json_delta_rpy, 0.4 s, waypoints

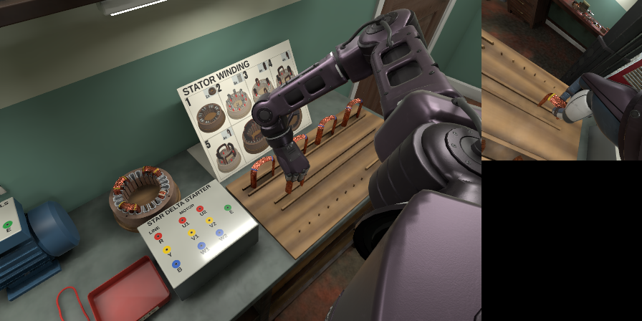R 251 -409 105, 1 -16 -99, -87 49 -9, 0, tips 13 29 104, 14 45 105, 5 37 58, -8 34 51, -18 34 46. Base. Camera 161 58 674, 32 -59 -74, -90 -43 -4

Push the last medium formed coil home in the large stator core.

{"arm": {"position": {"x": 2.5, "y": 2.6, "z": 8.3}, "rotation": {"roll": -0.4, "pitch": -0.3, "yaw": -13.4}, "thumb": {"thumb_x": 0.0, "thumb_y": 2.7, "thumb_z": -0.6}, "index": {"index_x": 0.5, "index_y": -3.3, "index_z": -0.8}, "middle": {"middle_x": 0.0, "middle_y": -0.1, "middle_z": 0.7}, "ring": {"ring_x": -0.1, "ring_y": -0.3, "ring_z": 0.3}, "little": {"little_x": 0.2, "little_y": 0.0, "little_z": -0.1}}}
